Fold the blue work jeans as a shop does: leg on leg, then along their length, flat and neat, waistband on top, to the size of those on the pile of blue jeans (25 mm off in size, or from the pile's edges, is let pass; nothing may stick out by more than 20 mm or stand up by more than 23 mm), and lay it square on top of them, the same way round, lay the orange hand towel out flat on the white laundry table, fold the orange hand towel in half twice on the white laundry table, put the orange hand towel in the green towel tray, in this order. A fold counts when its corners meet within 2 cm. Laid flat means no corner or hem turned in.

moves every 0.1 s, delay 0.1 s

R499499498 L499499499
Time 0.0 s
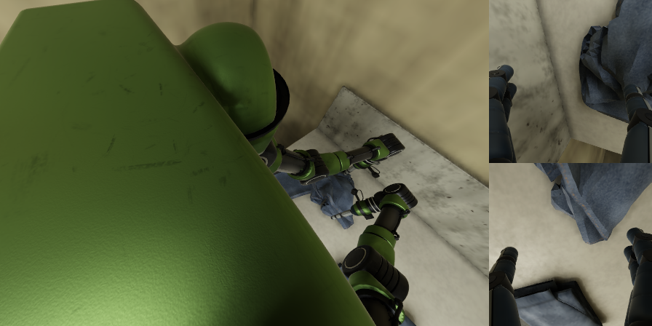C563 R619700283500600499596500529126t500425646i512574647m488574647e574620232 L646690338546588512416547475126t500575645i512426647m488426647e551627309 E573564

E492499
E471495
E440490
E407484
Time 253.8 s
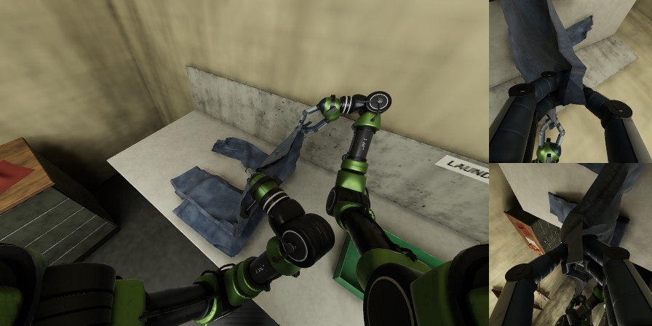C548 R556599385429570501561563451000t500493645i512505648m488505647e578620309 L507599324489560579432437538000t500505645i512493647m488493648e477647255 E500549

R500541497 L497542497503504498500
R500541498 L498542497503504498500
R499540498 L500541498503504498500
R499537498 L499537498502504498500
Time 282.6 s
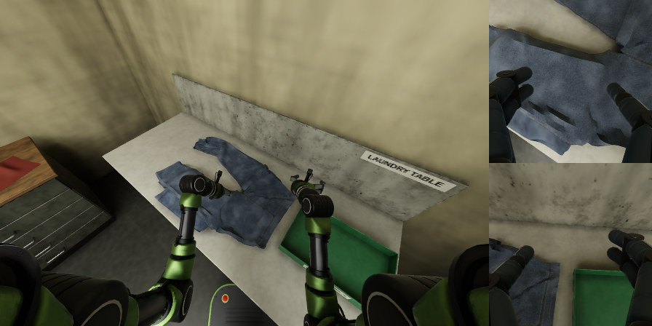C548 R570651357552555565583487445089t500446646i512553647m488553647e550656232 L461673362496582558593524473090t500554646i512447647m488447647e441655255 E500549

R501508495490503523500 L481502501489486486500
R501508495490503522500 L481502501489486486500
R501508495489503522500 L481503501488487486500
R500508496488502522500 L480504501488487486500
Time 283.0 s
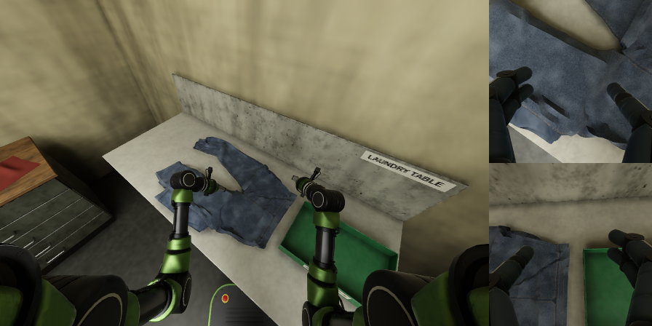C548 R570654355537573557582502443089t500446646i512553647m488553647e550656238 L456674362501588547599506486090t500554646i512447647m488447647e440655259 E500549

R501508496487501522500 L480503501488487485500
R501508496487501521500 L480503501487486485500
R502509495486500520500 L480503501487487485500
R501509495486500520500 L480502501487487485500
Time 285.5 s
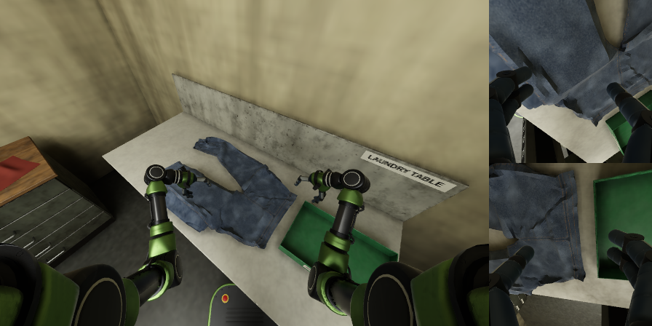C548 R570664351481597516573525436089t500446646i512553647m488553647e560654260 L439678362532594513589465531090t500554646i512447647m488447647e431652271 E500549

L500500499 B505512495
B507517493
B509522491
B512527489
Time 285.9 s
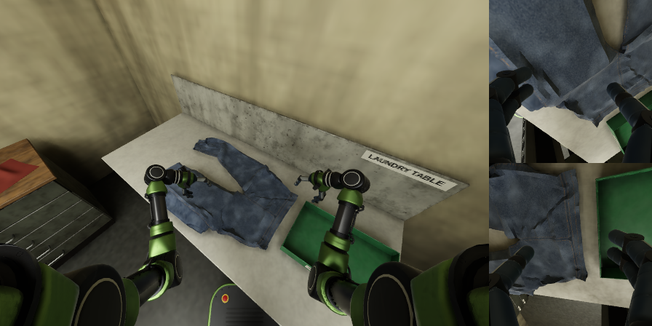C548 R570664352480597517573526436089t500446646i512553647m488553647e559654261 L439678362532594513589465531090t500554646i512447647m488447647e431652271 E500549

B514531487
B516535485
B517539483
B519543481
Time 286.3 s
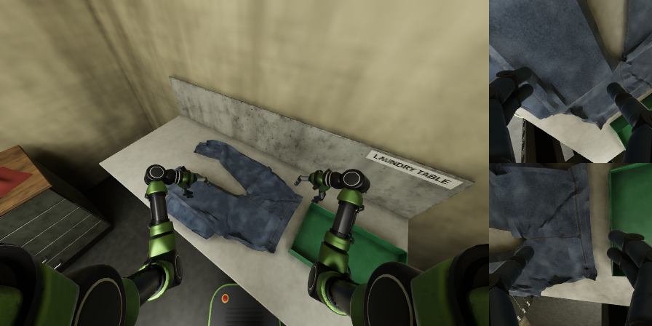C548 R570664352480597517573526436089t500446646i512553647m488553647e560654261 L439678362532594513589465531090t500554646i512447647m488447647e431652271 E500549

B521547480
B523551478
B524554477
B525557475
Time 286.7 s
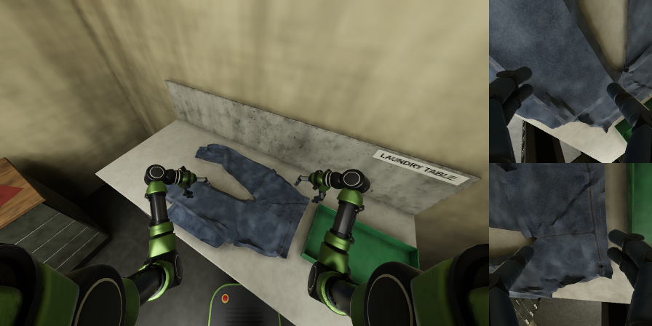C548 R570664352480597517573526436089t500446646i512553647m488553647e560654261 L439678362532594513589465531090t500554646i512447647m488447647e431652271 E500549

B527559474
B528562473
B529564473
B530566472
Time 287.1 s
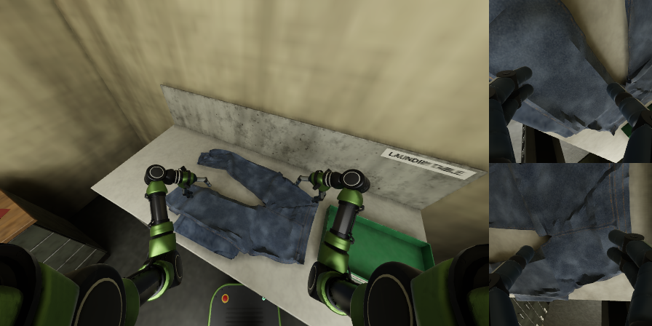C548 R570664352480597517573526436089t500446646i512553647m488553647e560654261 L439678362532594513589465531090t500554646i512447647m488447647e431652271 E500549

B531567471
B531569470
B531569470
B532570470
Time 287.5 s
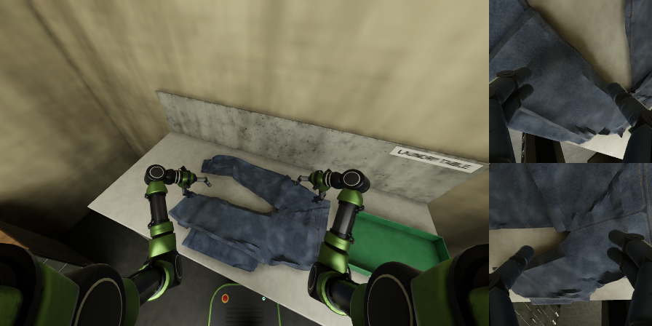C548 R570664351481597517573526436089t500446646i512553647m488553647e560654260 L440678362532594513589465531090t500554646i512447647m488447647e432652271 E500549

L500499499 B532570470
B532569470
R500500500 B531568470
B531568471
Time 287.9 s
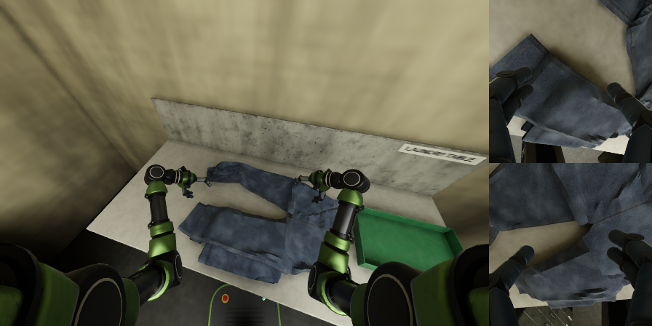C548 R570664351481597517573525436089t500446646i512553647m488553647e560654260 L440678362532594513589465531090t500554646i512447647m488447647e432652271 E500549

B530567471
B529565472
B528563473
B527560474
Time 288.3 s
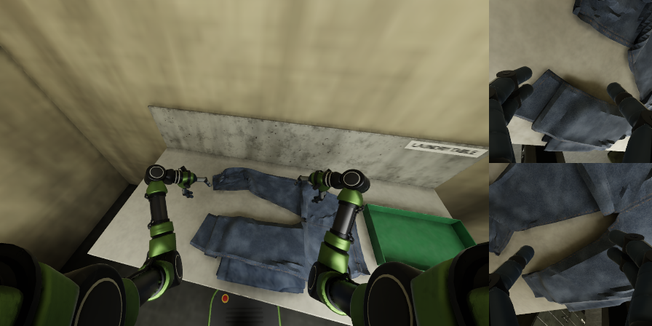C548 R570664351481597516573525436089t500446646i512553647m488553647e561654260 L440678362532594513589465531090t500554646i512447647m488447647e432652271 E500549

B526558475
B525555476
B523552478
B522548479
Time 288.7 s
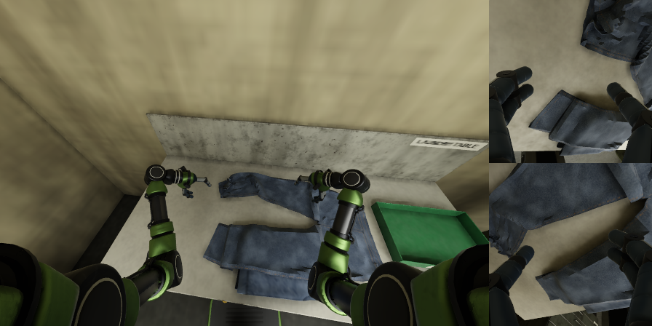C548 R570664351481597516573525436089t500446646i512553647m488553647e561654260 L440678362532594513588465531090t500554646i512447647m488447647e432652271 E500549

B520545481
B518541483
B516537484
B514532486
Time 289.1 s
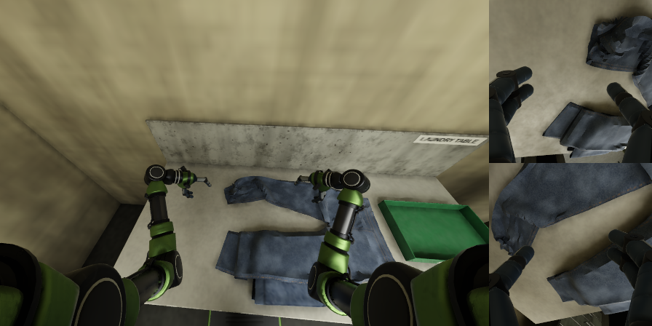C548 R571664351481597516573525436089t500446646i512553647m488553647e561654260 L440678362532594513588465531090t500554646i512447647m488447647e432652270 E500549

B512528488
B510523490
B508518492
B506513494
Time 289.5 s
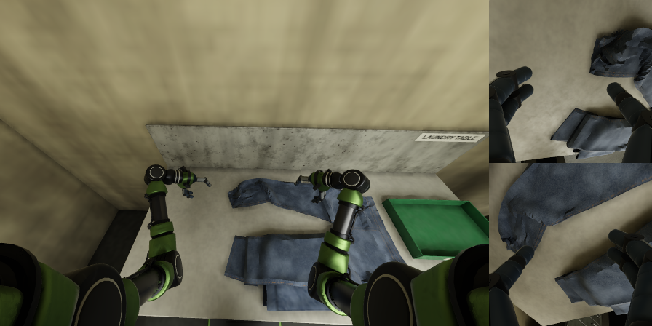C548 R571664351481597516573525436089t500446646i512553647m488553647e561654260 L440678362532594513588465531090t500554646i512447647m488447647e432652270 E500549

B504509496
hold
hold
hold
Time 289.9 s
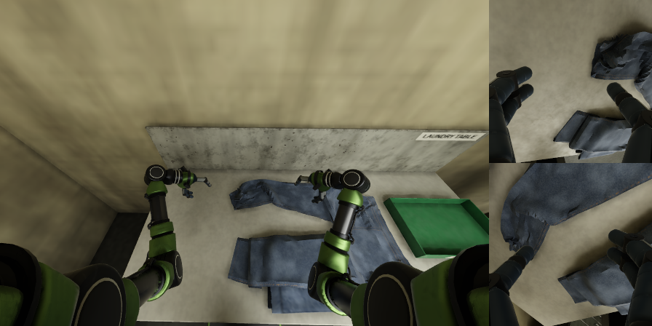C548 R571664351481597516573525436089t500446646i512553647m488553647e561654260 L440678362532594513588465531090t500554646i512447647m488447647e432652270 E500549

hold
hold
hold
E500501
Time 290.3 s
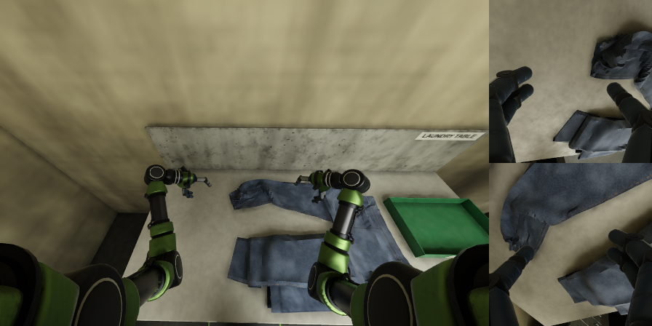C548 R570664351480597517573526436089t500446646i512553647m488553647e560654260 L439678362532594513589465531090t500554646i512447647m488447647e431652271 E500549

E500514
E500536
E500555
E500556
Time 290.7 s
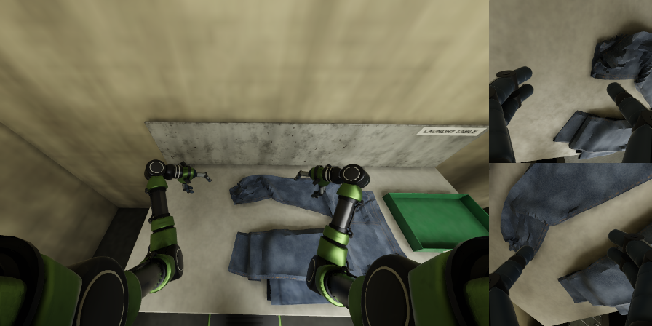C551 R570663352481597516573525436089t500446646i512553647m488553647e560653261 L439677363532594513588465531090t500554646i512447647m488447647e432651271 E500552

E500539
hold
hold
hold
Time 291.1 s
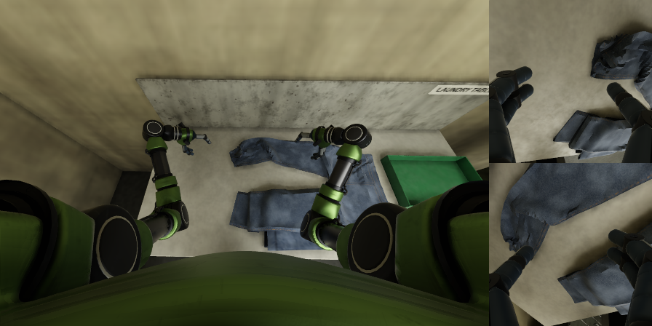C562 R570660356480597516573525437089t500446646i512553647m488553647e560650265 L439674366532594513588465531090t500554646i512447647m488447647e431647275 E500563

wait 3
R500500499 L500500499
R500506499e500506501 L500506499e500506501
R500514499e500515501 L500514499e500515501
R500524499e500523500 L500524499e500523501
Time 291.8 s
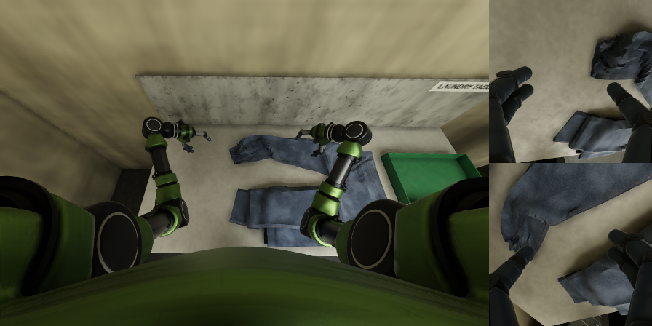C563 R570660356480597516573526437089t500446646i512553647m488553647e560649265 L439674366532594513588465531090t500554646i512447647m488447647e431647275 E500563

R500531499e499527499 L500531499e500527500
R500532499e499528499 L500532499e500528500
R500531499e500528499 L500531499e500528500
R500527498e500528501 L500527499e500528501
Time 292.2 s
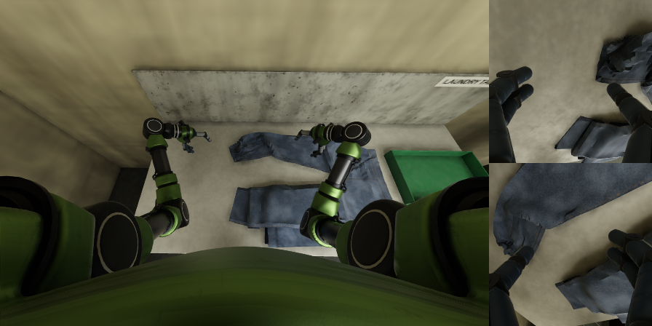C563 R570661356480597516573525437089t500446646i512553647m488553647e560650265 L439675366532594513588465531090t500554646i512447647m488447647e432647274 E500563

R500521498e501527503 L500521499e499527502
hold
hold
hold
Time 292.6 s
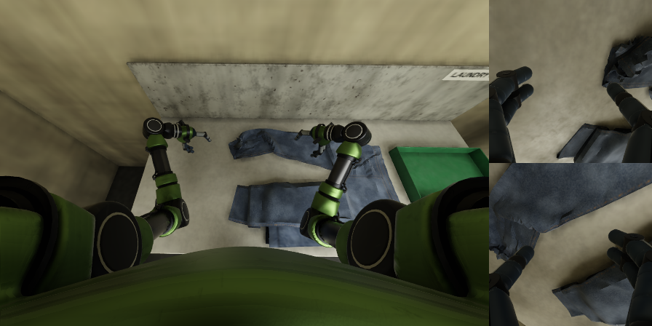C563 R570660356480597516573525437089t500446646i512553647m488553647e560649265 L439674366532594513588465531090t500554646i512447647m488447647e431647275 E500563

hold
R495501500t500505500i500496500m500495500 L503500499499499501500t500495500i500504500m500504500
R489503500501499501500 L506500501499497502500
R480505501501497502500t500505500i500496500m500495500 L512500503498494503500i500505500m500504500
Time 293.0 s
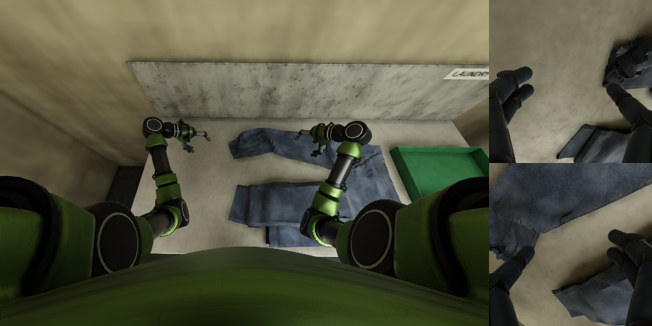C563 R569660356480597516573526437086t500448646i512551647m488551647e560649265 L439674367532594513588466532087t500552646i512448647m488448647e432647275 E500563

R474507502502496502500t500505500i500496500m500495500 L516500506497492504500t500495500i500505500m500505500
R466508503502495503500t500505500i500495500m500495500 L521500508496489505500t500495500i500505500
R461509504502494503500t500505500m500495500 L525500510496488506500t500495500i500505500m500505500
R456510504503493504500t500505500i500495500m500495500 L528501511495486507500t500495500i500505500m500505500
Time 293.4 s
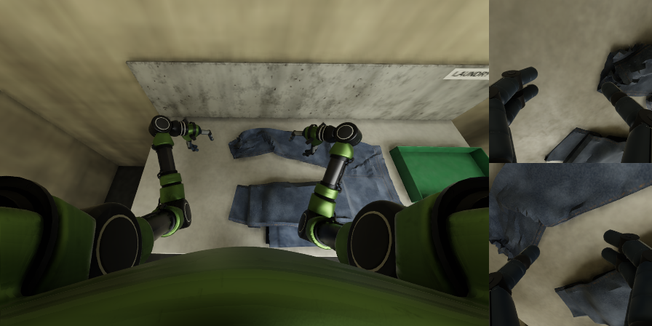C563 R560662358477596517575528440075t500454646i512546647m488545646e558650263 L445674369526596512586471541075t500546646i512454647m488453647e434647275 E500563

R454511504503493504500t500505500i500495500m500495500 L529502511495486508500t500495500i500505500m500505500
R454512503503493504500t500505500i500495500m500495500 L529502512495486508500t500495500i500505500m500505500
R455512503503493505500t500505500i500495500m500495500 L529501512495486508500t500495500i500505500m500505500
R455511503503493505500t500505500i500495500m500495500 L528501512495485507500t500495500i500505500m500505500
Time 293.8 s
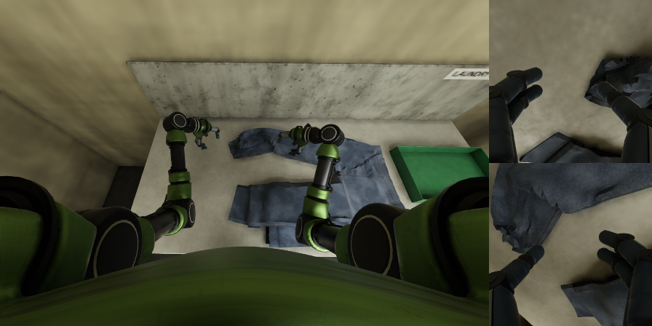C563 R546666359472594518578533447064t500460646i512541647m488539646e555651261 L454675372516598509581482556064t500541646i512459647m488459647e437647276 E500563

R455511504503493505500t500505500i500495500m500495500 L528501512495485507500t500495500i500505500m500505500
R455511504503493504500t500505500i500495500m500495500 L528502512495485508500t500495500i500505500m500505500
R455512505503493504500t500505500i500495500m500495500 L529503512495485508500t500495500i500505500m500505500
R456515506503494504500t500505500i500495500m500495500 L529505512496487507500t500495500i500505500m500505500
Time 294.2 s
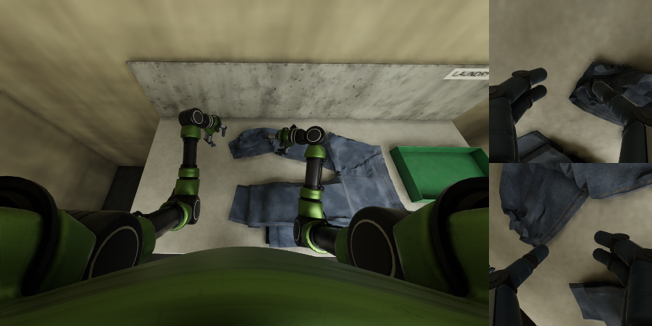C563 R531670361466592518581538455052t500465646i512536647m488534647e553651260 L463676376506600505571493570053t500535646i512465647m488464647e442646280 E500563

R457517507502495503500t500505500i500495500m500495500 L528508511497490505500t500495500i500505500m500505500
R460521507t500505500i500495500m500495500 L527511509t500495500i500505500m500505500
R462524508501499501500t500505500i500494500m500495500 L525514508t500495500i500505500m500505500
R464528508t500505500i500494500m500495500 L524516506t500495500i500506500m500505500
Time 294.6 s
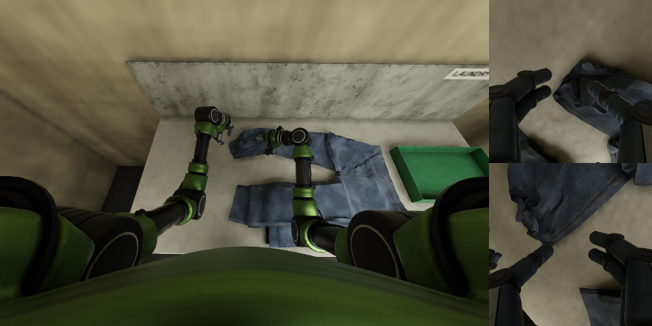C563 R517676364463591518582541460041t500471646i512530647m488528647e551651261 L472679380500600501564499577042t500529646i512470647m488470647e446644284 E500563

R465530509t500505500i500494500m500495500 L522518505500500500500t500495500i500505500m500506500
R468528508t500505500i500494500m500495500 L520517504t500495500i500505500m500506500
R472524507t500505500i500494500m500495500 L517515504t500495500i500505500m500506500
R478519505t500505500i500494500m500495500 L513512503t500495500i500506500m500506500
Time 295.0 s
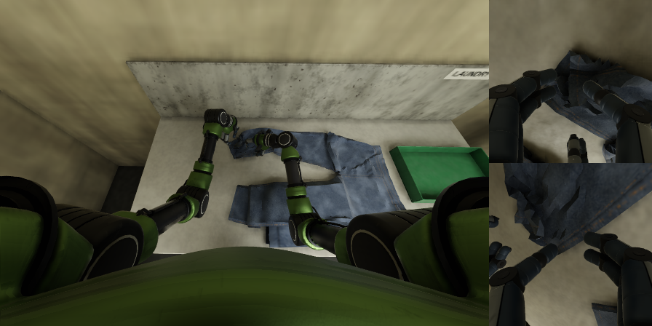C563 R506686367463591518582542460029t500477646i512523647m488523647e549650263 L479684382500600501564500577030t500523646i512476647m488476647e449643286 E500563

R484514503t500505500i500494500m500495500 L510508502t500495500i500505500m500506500
R491508501t500505500i500494500m500495500 L506505500t500495500i500506500m500506500
Rt500505500i500494500m500495500 Lt500495500i500506500m500506500
Rt500505500i500494500m500495500 Lt500495500i500506500m500506500
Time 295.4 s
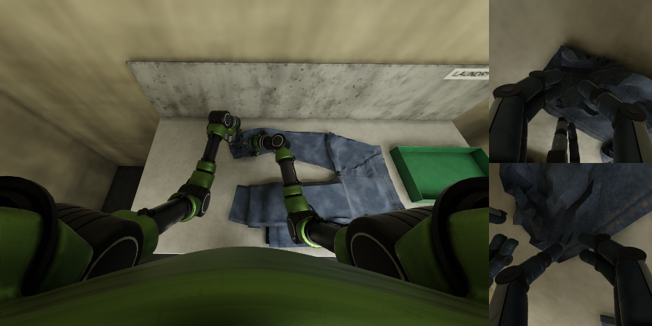C563 R501690368463591518582542460017t500483646i512516647m488517647e548650264 L482687383500600501564499577018t500517646i512483647m488483647e450642287 E500563

Rt500505500i500494500m500495500 Lt500495500i500506500m500506500
Rt500505500i500494500m500495500 Lt500495500i500506500m500506500
Rt500505500i500494500m500495500 Lt500495500i500506500m500506500
Rt500505500i500494500m500495500 Lt500495500i500506500m500506500
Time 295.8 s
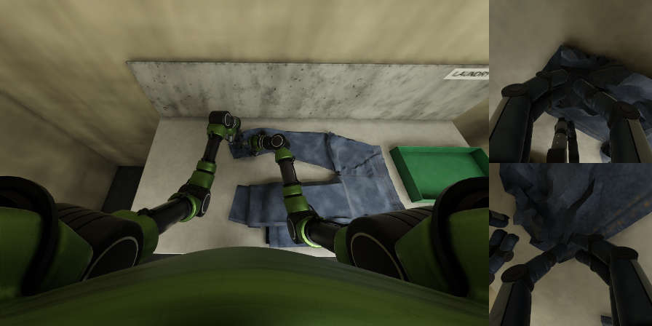C563 R501690368462591518581542460005t500489646i512510647m488512647e548650264 L482687383500600501564499577005t500511646i512489647m488489647e450642287 E500563

Rt500505500m500495500 Lt500495500i500506500m500506500
R500502499t500504500m500495500 Lt500494498i500505498m500505498
R499504499t500503499i500496499m500497499 Lt500486493i500511495m500511495
R499506500t500510495i500491496m500492497 Lt500480489i500516492m500516492
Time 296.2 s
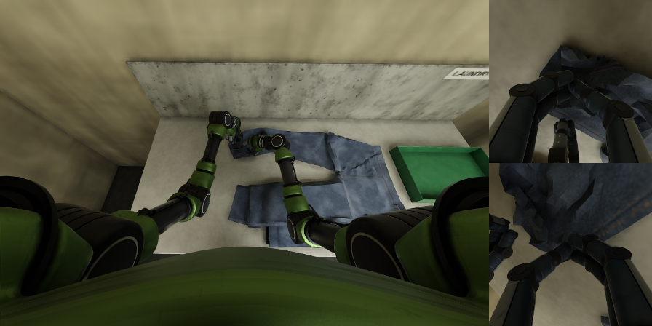C563 R501691368462591519581542460000t500494646i512505647m488506647e548650264 L482687383500600501564499577000t500506645i512495646m488496646e450642287 E500563

R499506500t500514492i500488494m500489495 Lt500478486i500518490m500518490
R499507500t500521488i500483491m500484492 Li500517491
R499507499t500521487i500483490m500484491 Lt500481488
R499507499
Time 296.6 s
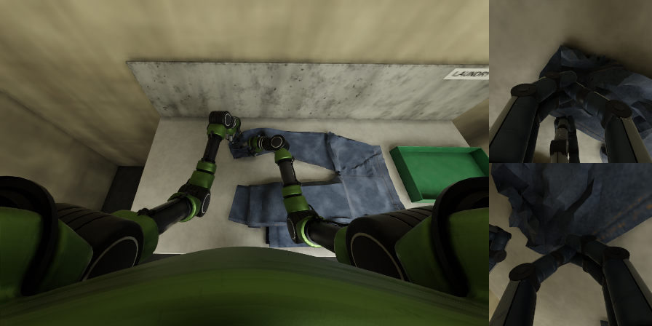C563 R500693369462591518582542460000t500498643i512502646m488503645e548650265 L482687383500600501564499577000t500501642i512498645m488498645e450642287 E500563

R499507499t500516490i500485492m500487493 Lt500482489
R499507499t500518488i500483491m500485492
R499507499
R499506499
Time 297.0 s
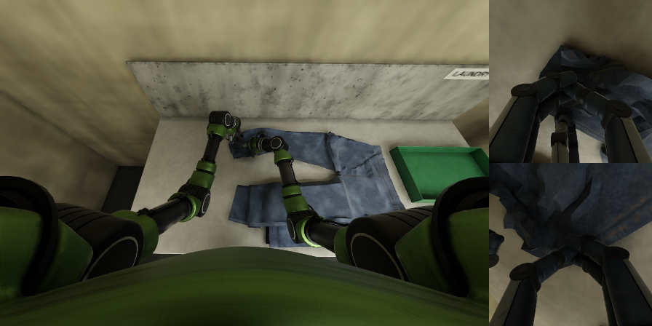C563 R500696369462591518581542460000t500500642i512502645m488502645e548650265 L482687383500600501564499577000t500501642i512499645m488499645e450642287 E500563

R499507499t500518489
R499507499i500483491
R499507499
R499507499
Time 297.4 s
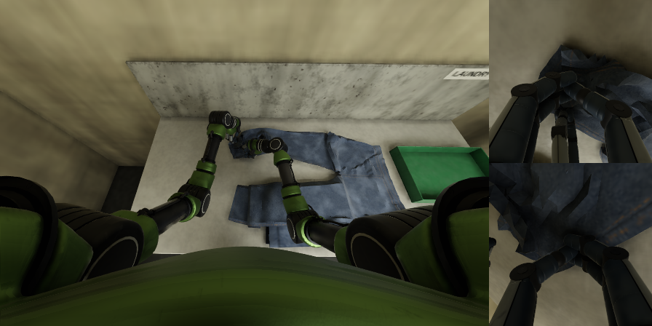C563 R500698368462591518582542460000t500500642i512501645m488502645e548650265 L482687383500600501564499577000t500501642i512499645m488499645e450642287 E500563

R499507499
R499508499
R500499499
hold
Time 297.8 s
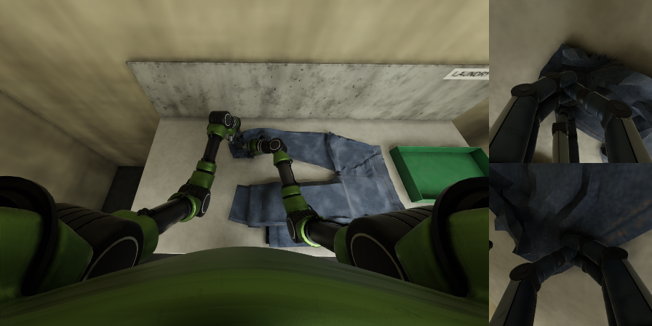C562 R500699369462591519581542460000t500500642i512500645m488501644e548650266 L482687383500600501564499577000t500501642i512499645m488499645e450642287 E500563

hold
hold
hold
hold
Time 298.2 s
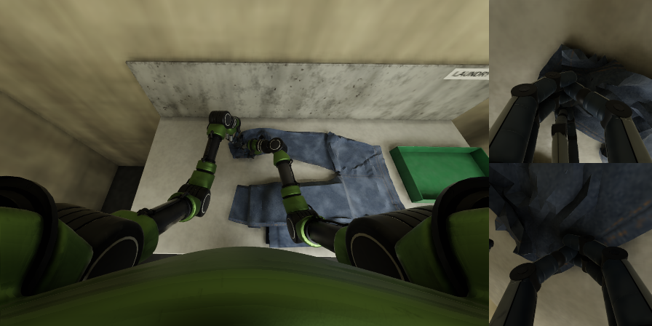C563 R500699369462591518581542460000t500500642i512500645m488501644e548650265 L482687383500600501564499577000t500501642i512499645m488499645e450642287 E500563

hold
R500501499
R499502499
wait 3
L500500500
R499502499 L500502500
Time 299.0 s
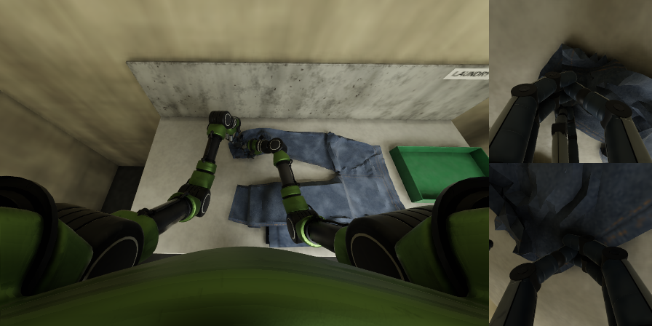C563 R500699369462591519581542460000t500500642i512500645m488501644e548650265 L482687383500600501564499577000t500501642i512499645m488499645e450642287 E500563

L500504500
L501506501
L501507501
L501507501
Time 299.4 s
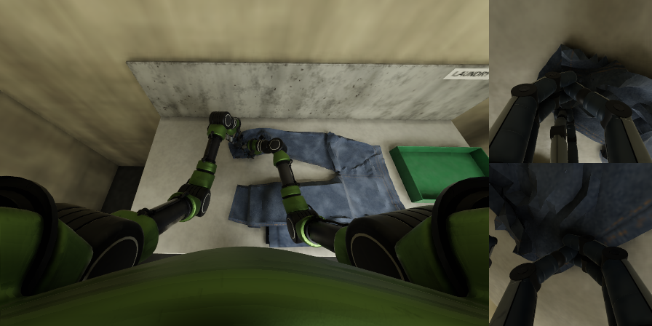C563 R499699369462591519581542460000t500500642i512500645m488501644e548650265 L483689383500600501564499577000t500501642i512499645m488499645e450642287 E500563

L501507501
R499502499 L501507501
L502506501
L501506501
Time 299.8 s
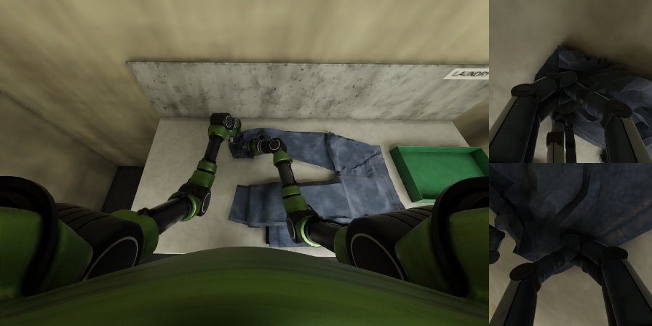C563 R499699369462591519581542460000t500500642i512500645m488501644e548650265 L483692384500600501564499577000t500501642i512499645m488499645e451642288 E500563

L501506501
L501507500
L501507499
L501507499
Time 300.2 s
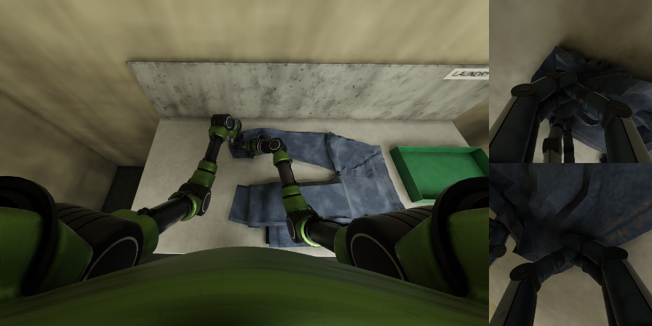C563 R499699369462591519581542460000t500500642i512500645m488501644e548650265 L483694384500600501564499577000t500501642i512499645m488499645e451642288 E500563

L501507499
L501507499
L501507498
L500507498
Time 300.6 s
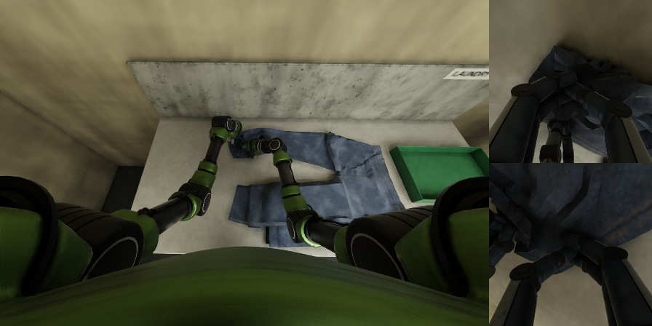C563 R499699369462591519581542460000t500500642i512500645m488501644e548650265 L484696384500600501564499577000t500501642i512499645m488499645e451642288 E500563

L500507498
L501507498
L501507498
L501507498
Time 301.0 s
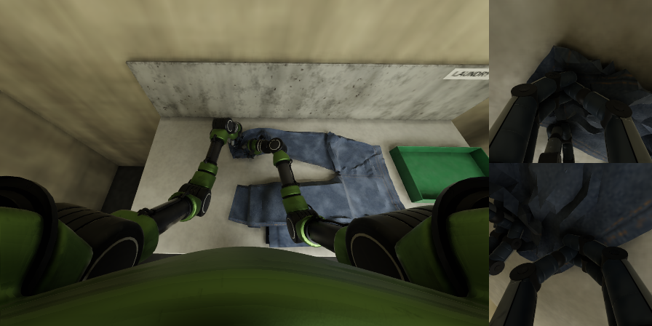C563 R499699369462591519581542460000t500500642i512500645m488501644e548650265 L484699384500600501564499577000t500501642i512499645m488499645e451642287 E500563

hold
L500499499
Lm500515492
hold
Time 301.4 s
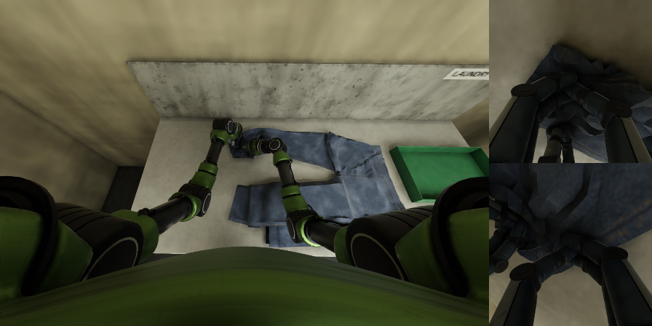C562 R499699369462591519581542460000t500500642i512500645m488501644e548650266 L484699384500600501564499577000t500501642i512499645m488499644e451642287 E500563

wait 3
R500503499
L499500500
L498500502
L496500504500499501500
L495500506
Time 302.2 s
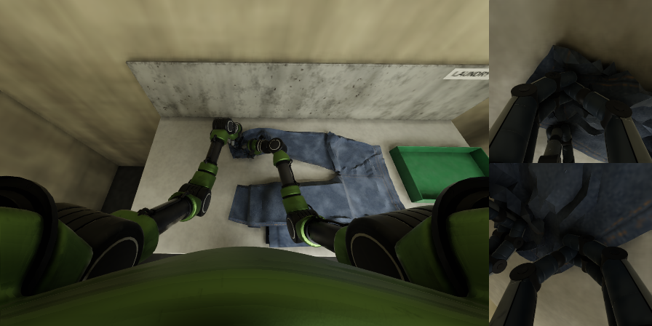C563 R499699369462591519581542460000t500500642i512500645m488501644e548650266 L484699384500600501564499577000t500501642i512499645m488499644e451642288 E500563

L494500507
L494500507500500500500
L494500507
L494500507
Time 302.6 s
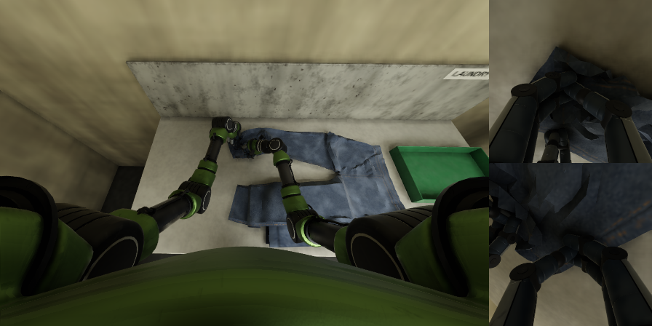C563 R499699369462591519581542460000t500500642i512500645m488501644e548650266 L482699386499600501563500578000t500501642i512499645m488499645e451641290 E500563

L494500508
L494500508
L494501508
L494501508
